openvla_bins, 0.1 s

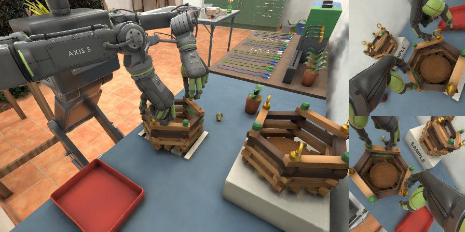R -61 -1 540, -31 69 65, 92 40 1, 48, tips 15 15 125, 23 78 125, 6 78 125, -10 40 66, -21 39 60. L 55 -80 641, 2 78 62, -37 -57 73, 34, tips 14 -22 125, 24 -71 125, 6 -71 125, -10 -40 66, -21 -39 59. Base. Camera 482, -3 -78 -62

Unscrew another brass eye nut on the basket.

128 129 127 128 164 157 102 128 129 128 128 127 128 128 127 128 128 128 128 128 128 128 128 128 128 128 128 128 89 128 128 128 128 128 128 128 128 128 128 128 128 128 128 128 128 128 128
